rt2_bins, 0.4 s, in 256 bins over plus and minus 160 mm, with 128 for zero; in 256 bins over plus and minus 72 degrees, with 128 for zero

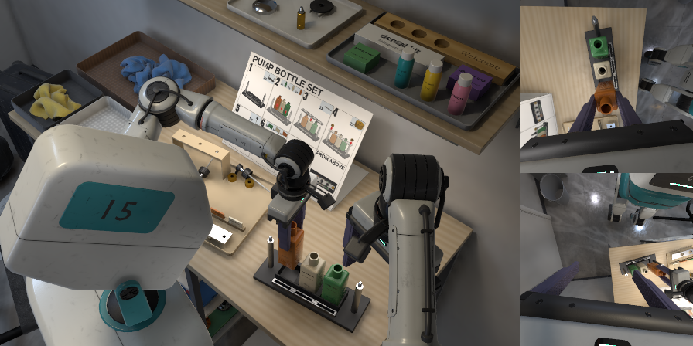R 395 -194 470, 0 0 -100, 0 100 0, 128. L 462 124 186, 0 0 -100, -91 -41 0, 45. Base. Camera 16 -464 1226, 35 57 -74, 84 -54 -1

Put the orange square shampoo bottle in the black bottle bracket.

0 128 128 128 128 128 128 0 128 128 126 128 128 128 184 128 128 128
